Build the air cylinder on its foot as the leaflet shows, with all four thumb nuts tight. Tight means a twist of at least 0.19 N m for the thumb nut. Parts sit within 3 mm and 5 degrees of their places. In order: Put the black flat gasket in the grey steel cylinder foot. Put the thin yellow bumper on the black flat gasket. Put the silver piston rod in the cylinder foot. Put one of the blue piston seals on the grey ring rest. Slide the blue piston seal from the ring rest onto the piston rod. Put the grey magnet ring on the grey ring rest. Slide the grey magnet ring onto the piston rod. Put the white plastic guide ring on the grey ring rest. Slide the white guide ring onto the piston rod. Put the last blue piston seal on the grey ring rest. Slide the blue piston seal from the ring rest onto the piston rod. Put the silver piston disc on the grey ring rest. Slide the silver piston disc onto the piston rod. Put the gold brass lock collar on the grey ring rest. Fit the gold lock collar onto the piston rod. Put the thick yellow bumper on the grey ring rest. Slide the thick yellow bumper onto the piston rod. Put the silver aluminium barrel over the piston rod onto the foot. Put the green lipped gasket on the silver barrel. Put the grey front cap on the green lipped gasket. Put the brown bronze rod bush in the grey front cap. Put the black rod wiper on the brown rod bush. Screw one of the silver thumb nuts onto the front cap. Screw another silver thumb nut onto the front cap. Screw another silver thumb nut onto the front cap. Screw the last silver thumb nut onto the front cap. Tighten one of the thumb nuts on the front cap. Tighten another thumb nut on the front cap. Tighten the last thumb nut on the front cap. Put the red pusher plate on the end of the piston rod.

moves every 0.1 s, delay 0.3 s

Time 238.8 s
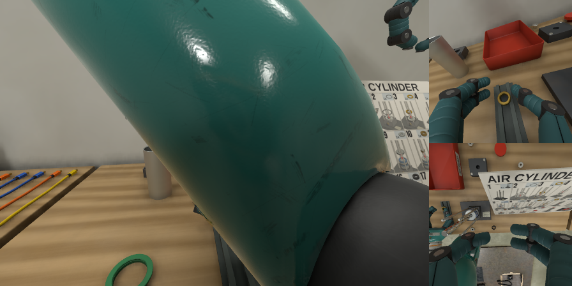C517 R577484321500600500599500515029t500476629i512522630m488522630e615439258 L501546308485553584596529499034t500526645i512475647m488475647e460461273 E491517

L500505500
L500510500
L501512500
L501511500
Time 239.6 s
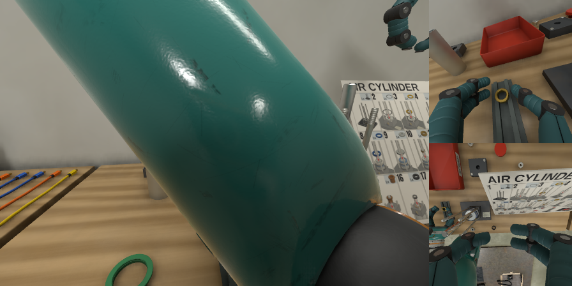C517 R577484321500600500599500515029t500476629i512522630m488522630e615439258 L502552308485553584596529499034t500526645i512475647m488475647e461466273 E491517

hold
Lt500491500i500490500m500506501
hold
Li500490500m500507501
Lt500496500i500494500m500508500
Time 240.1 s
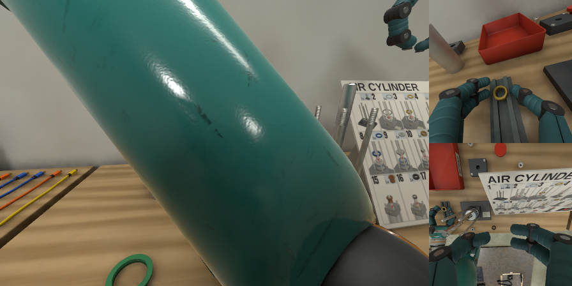C517 R577484321500600500599500515029t500476629i512522630m488522630e615439258 L502553308485553584596529499034t500526645i512475647m488475647e462467273 E491517

Lt500496500m500509499
Lt500494500m500510498
Lt500493499
Lt500492498
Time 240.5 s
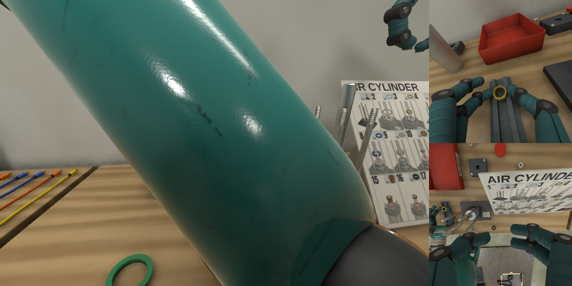C517 R577484321500600500599500515029t500476629i512522630m488522630e615439258 L502553308485553584596529499029t500519646i512464647m488481648e462467273 E491517

Lt500492496
R500500501 Lt500491495
Lt500493495
R500500500
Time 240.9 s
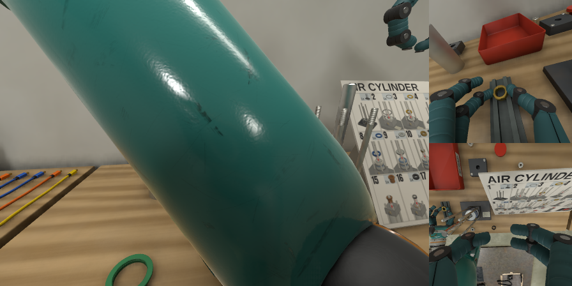C517 R577484321500600500599500515029t500476629i512522630m488522630e615439258 L502553308485553584596529499028t500518647i512463647m488482649e462467273 E491517

hold
L500496500
L500492500
L500488500
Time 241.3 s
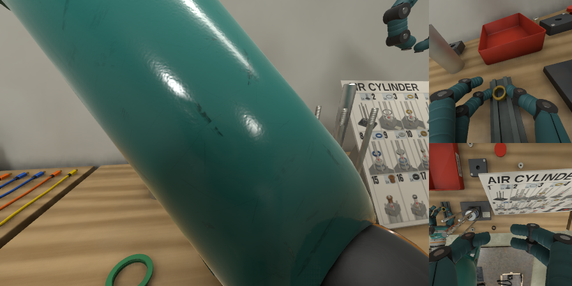C517 R577484321500600500599500515029t500476629i512522630m488522630e615439258 L502553308485553584596529499027t500516644i512463647m488481649e462467273 E491517

L501486500
L501484500
L502482499
L502480499
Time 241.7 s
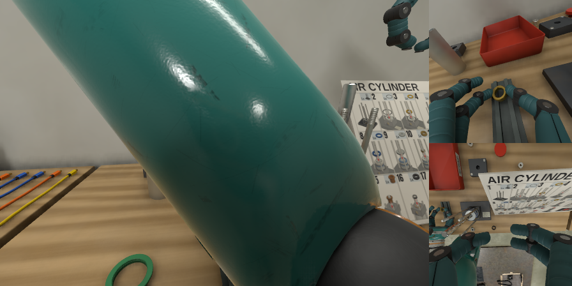C517 R577484321500600500599500515029t500476629i512522630m488522630e615439258 L502549308485553584596529499027t500516644i512463647m488481649e461463273 E491517

L502479499500499499500
L504477499
L505476499500499500500e502481496
L507474499
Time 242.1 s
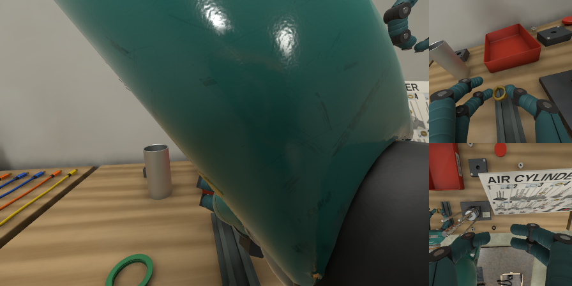C517 R577484321500600500599500515029t500476629i512522630m488522630e615439258 L502541308485553584596529499027t500516644i512463647m488481649e459457272 E491517

L509471498500499500500
L511468498500498500500
L512467498
L514466498500498500500
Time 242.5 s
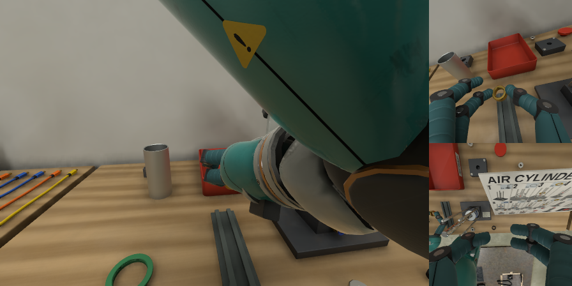C517 R577484321500600500599500515029t500476629i512522630m488522630e615439258 L505530307484553583596529500027t500516644i512463647m488481649e459448270 E491517

L515465498
L517464498500498500500
L520463499
L526463499500498500500
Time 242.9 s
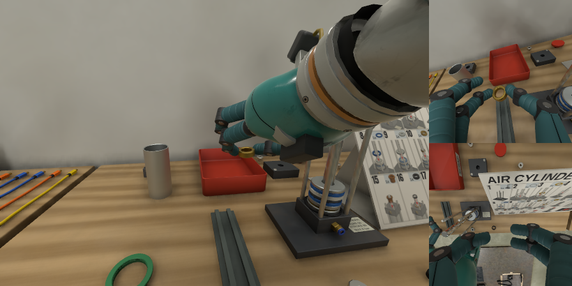C517 R577484321500600500599500515029t500476629i512522630m488522630e615439258 L511515306482553583596528503027t500516644i512463647m488481649e461440267 E491517

L530463499
L532466501501498500500
L532471503
L532478504500499500500
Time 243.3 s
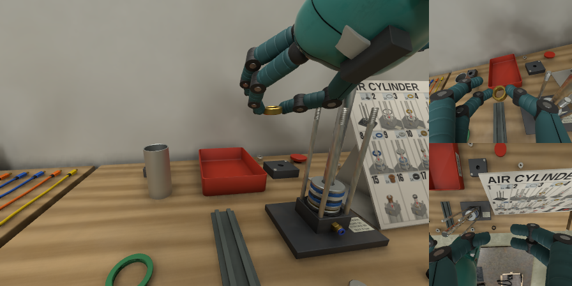C517 R577484321500600500599500515029t500476629i512522630m488522630e615439258 L520499306479553582596529505027t500516644i512463647m488481649e467434262 E491517

L531484505500499500500
L529493504
L527500504
L520507503
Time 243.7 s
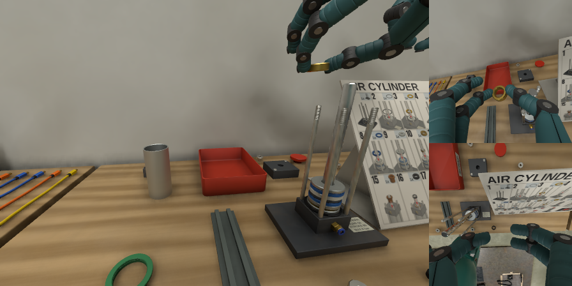C517 R577484321500600500599500515029t500476629i512522630m488522630e615439258 L534488307477553582595529508027t500516644i512463647m488481649e478434257 E491517

L512511502
L505509501
hold
hold
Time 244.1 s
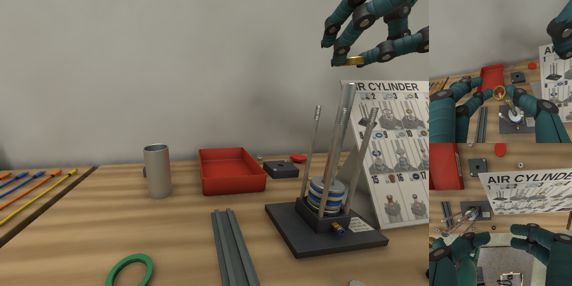C517 R577484321500600500599500515029t500476629i512522630m488522630e615439258 L544489309477553582595529508027t500516644i512463647m488481649e486438254 E491517

hold
hold
hold
L499500501
hold
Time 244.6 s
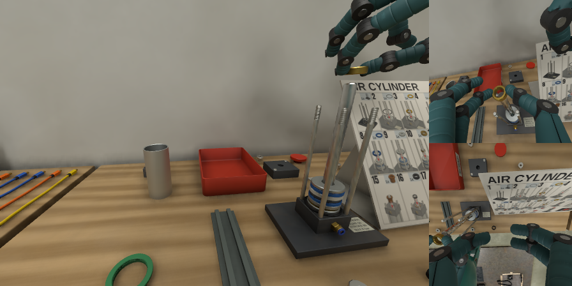C517 R577484321500600500599500515029t500476629i512522630m488522630e615439258 L545490309477553582595529508027t500516644i512463647m488481649e487439254 E491517

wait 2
L501502501497500502500
L501504502495500504500
L501505501495499503500
L501504500497500502500
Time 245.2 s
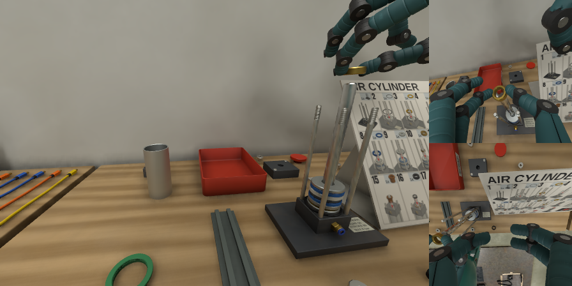C517 R577484321500600500599500515029t500476629i512522630m488522630e615439258 L545490309477553582595529508027t500516644i512463647m488481649e487439254 E491517

L500502500
hold
L500500500
hold
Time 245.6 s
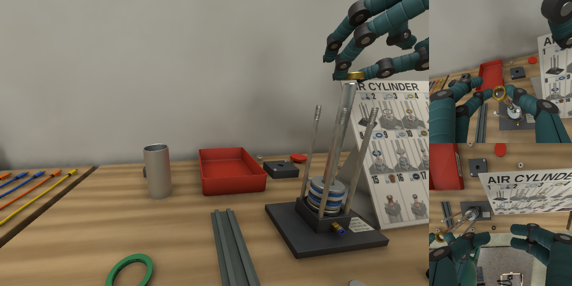C517 R577484321500600500599500515029t500476629i512522630m488522630e615439258 L545492309475557578594534506027t500516644i512463647m488481649e488441254 E491517

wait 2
L500500500499499501500
L499500501498499501500
L500500501498500501500
L500501501
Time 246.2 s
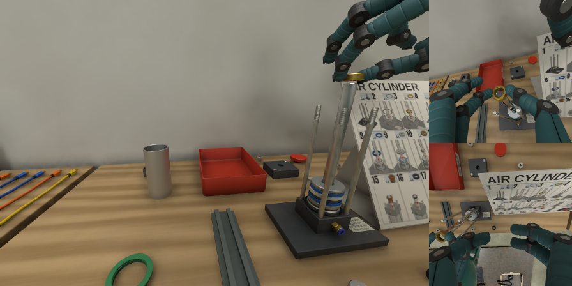C517 R577484321500600500599500515029t500476629i512522630m488522630e615439258 L545492309475557578594534506027t500516644i512463647m488481649e488441254 E491517

L500502500
L500502500
L500502500
L500502500
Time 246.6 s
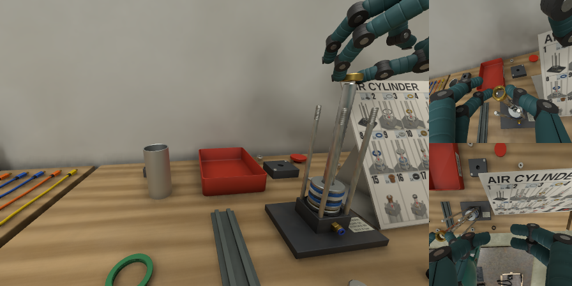C517 R577484321500600500599500515029t500476629i512522630m488522630e615439258 L545493310473558577593535506027t500516644i512463647m488481649e488442254 E491517

L500502500
L500502500
hold
hold
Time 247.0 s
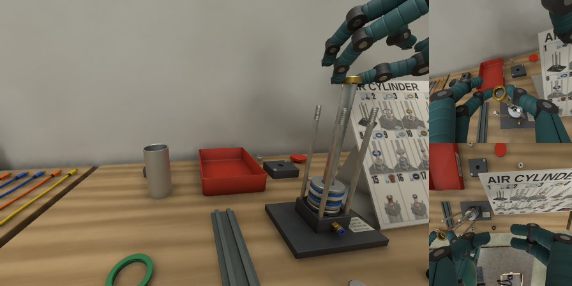C517 R577484321500600500599500515029t500476629i512522630m488522630e615439258 L545493310473558577593535506027t500516644i512463647m488481649e488442254 E491517

hold
L500501499501500498500
L500502498505500496500
L499503499505500497500
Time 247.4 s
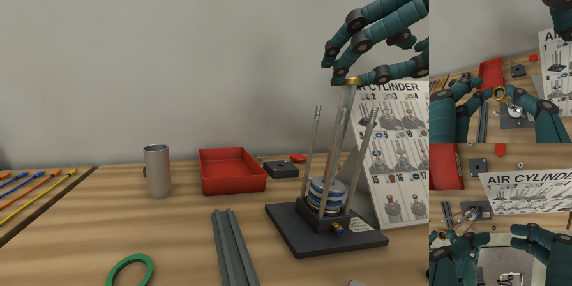C517 R577484321500600500599500515029t500476629i512522630m488522630e615439258 L545494310473558577593535506027t500516644i512463647m488481649e488442254 E491517

L499504499503500499500
L500506500
L501509500
L500511500
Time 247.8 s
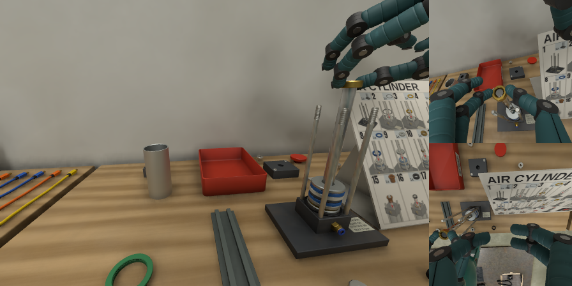C517 R577484321500600500599500515029t500476629i512522630m488522630e615439258 L545495309476555580595531507027t500516644i512463647m488481649e488442255 E491517

L500512500
L500514500
L500516500
L500519499
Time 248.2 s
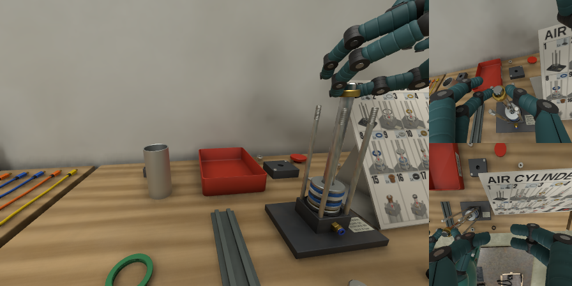C517 R577484321500600500599500515029t500476629i512522630m488522630e615439258 L545499309476555580595531508027t500516644i512463647m488481649e488444255 E491517

L500521500
L500523500
L501526499
L501526499
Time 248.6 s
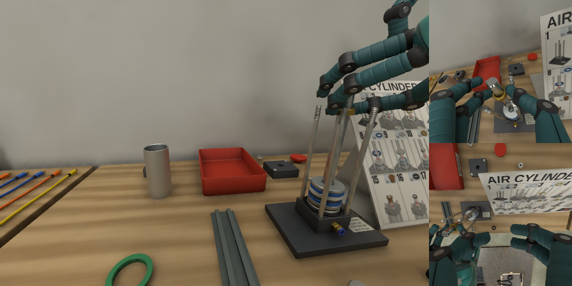C517 R577484321500600500599500515029t500476629i512522630m488522630e615439258 L545506309476555580595531508028t500517644i512463647m488481649e490448256 E491517

L501525499
L501524499
L500523499
L500520500
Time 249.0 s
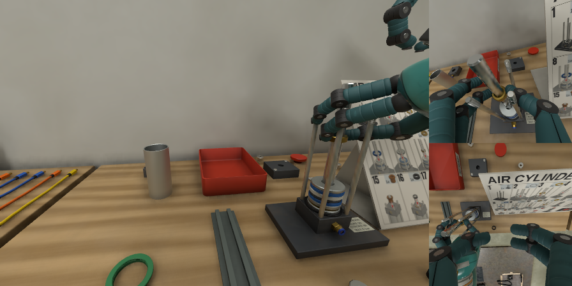C517 R577484321500600500599500515029t500476629i512522630m488522630e615439258 L545517309476555580595531508028t500516644i512462647m488480649e491455256 E491517

L500517500
L500515500
L500513500
L500510500
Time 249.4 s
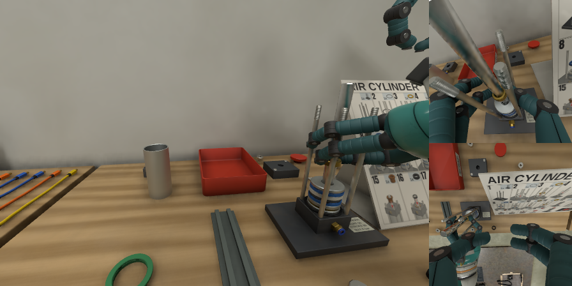C517 R577484321500600500599500515029t500476629i512522630m488522630e615439258 L545526310476555580595531508028t500516644i512462647m488480649e493460256 E491517

L500507500
L500505500
hold
hold
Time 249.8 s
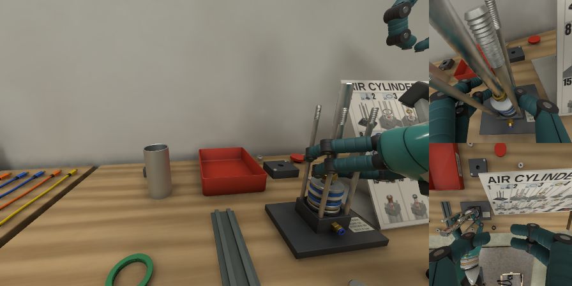C517 R577484321500600500599500515029t500476629i512522630m488522630e615439258 L545531310476555580595531508028t500516644i512462647m488480649e493463256 E491517

hold
Lt500504503i500498500m500507498
Lt500516506i500489502m500492502
Lt500534507i500481503m500473503
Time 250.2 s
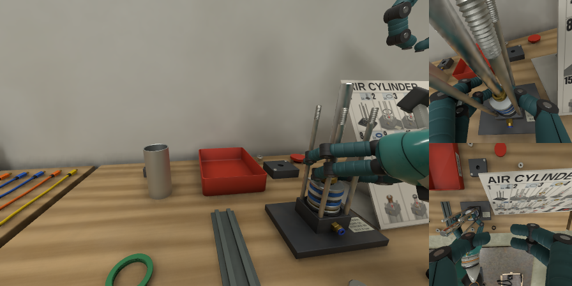C517 R577484321500600500599500515029t500476629i512522630m488522630e615439258 L545532310476555580595531508028t500516644i512462647m488480649e493464256 E491517

Lt500547502i500471500m500454500
L500500501500500500500t500544496i500474498m500455496
Lt500526495i500483497m500470494
Lt500513496
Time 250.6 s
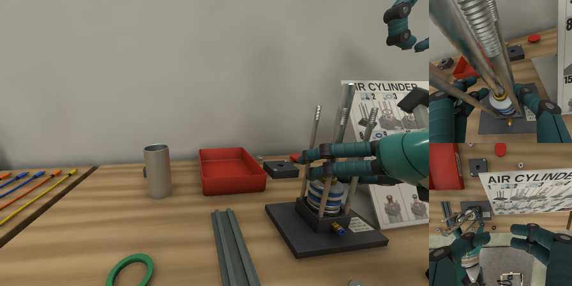C517 R577484321500600500599500515029t500476629i512522630m488522630e615439259 L545532309476555580595531507081t500548651i512443650m488456653e493464256 E491517

hold
hold
L500499500503502503500t500492500i500508500m500508500
L499499500507505506500t500488500i500512500m500512500
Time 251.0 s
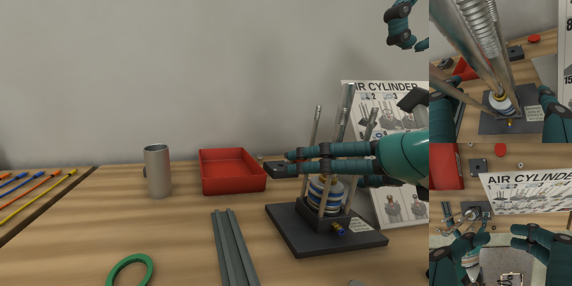C517 R577483321500600500599500515029t500476629i512522630m488522630e615439258 L545532310476555580595531507126t500575646i512427647m488427647e493464256 E491517

L499499500508507507500t500489500i500511500m500511500
L500498500508506507500t500492499i500510499m500510499
L500499500505504504500t500493499i500511499m500510499
Lt500494500i500511500m500511500
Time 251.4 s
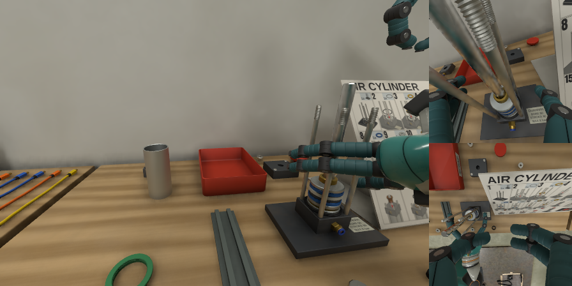C517 R577484321500600500599500515029t500476629i512522630m488522630e615439258 L544531310478547586593537504109t500564646i512438647m488438647e495463255 E491517

Lt500494500i500512500m500512500
L500500501t500493500i500513495m500512495
Lt500492500i500512491m500512491
Lt500491500i500513485m500513485
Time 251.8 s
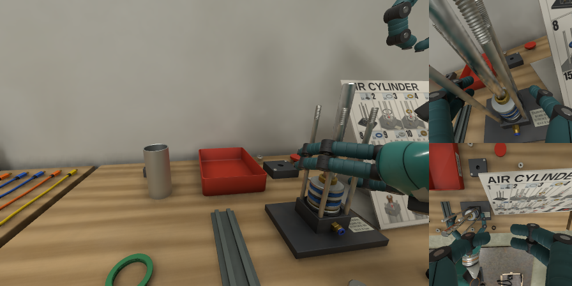C517 R577484321500600500599500515029t500476629i512522630m488522630e615439258 L544531310479542588592540502088t500556646i512451647m488451647e495463254 E491517

L500500500t500491497i500511489m500511489
Lt500491493i500497503m500511493
L499500502t500491489m500510498
L499500505t500488487m500511499
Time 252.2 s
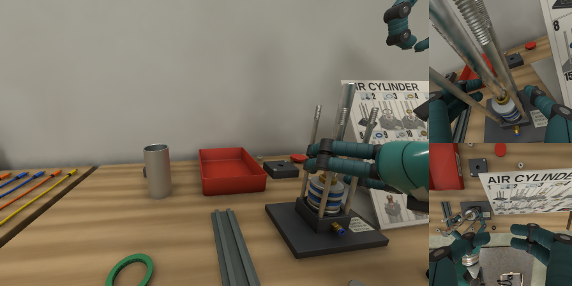C517 R577484321500600500599500515029t500476629i512522630m488522630e615439258 L544531310479542588592540503060t500546645i512468633m488468633e495463254 E491517

L499500506t500490491m500505500
L498501508t500492495m500505500
Lt500494498m500504500
Lt500495500
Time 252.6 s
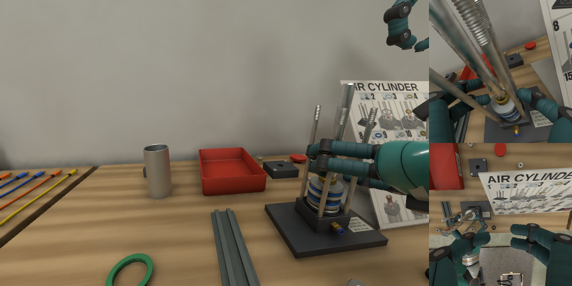C517 R577483321500600500599500515029t500476629i512522630m488522630e615439259 L544531311479542588592540503043t500531631i512464638m488479631e495464254 E491517

Lt500492500
Lt500496500
Lm500504500
Lm500505500
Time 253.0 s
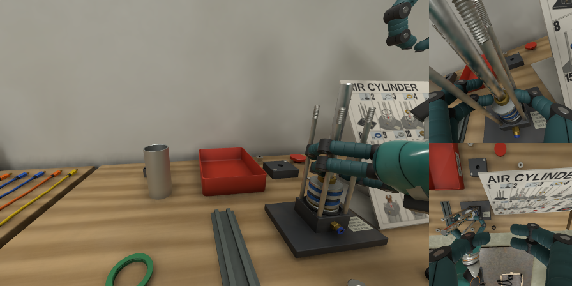C517 R577484321500600500599500515029t500476629i512522630m488522630e615439259 L544531311479541588591540503033t500524630i512464638m488483631e496464254 E491517

Lt500499500m500505500
Lm500501500
Lt500498500m500500499
Lt500498500
